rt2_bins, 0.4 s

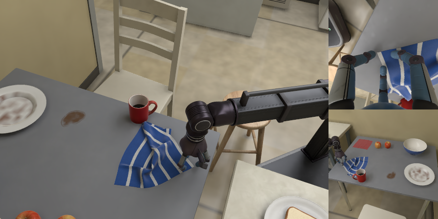R 741 -141 23, 0 0 -100, 79 -61 0, 42, tips 0 -29 146, 25 14 146, -25 15 147. Camera 1090 312 897, -31 -60 -73, -91 41 5

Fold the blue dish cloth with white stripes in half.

0 128 128 124 128 128 128 180 128 128 128 128 128 128 128 128 128
